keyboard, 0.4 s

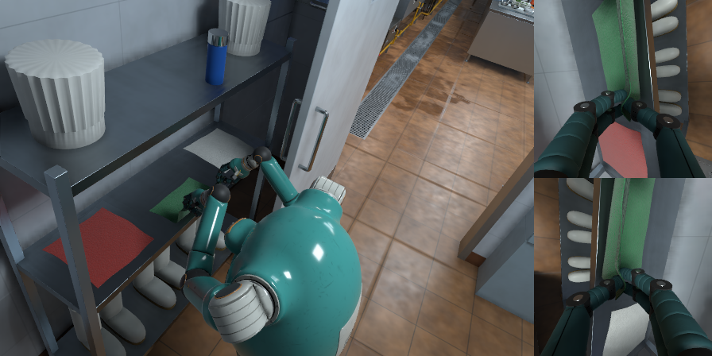R -4 1065 1213, -61 77 19, -74 -63 22, 0, tips 0 -8 146, 12 2 147, -12 3 147. L -109 1062 1031, -46 76 46, 54 65 -54, 0, tips 0 8 146, 12 -3 147, -12 -1 147. Camera 1950, 11 64 76, 98 -18 0

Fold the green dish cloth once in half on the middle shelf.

R> a6 r4 w4 l1 L> a6 r4 w4 k1 l1
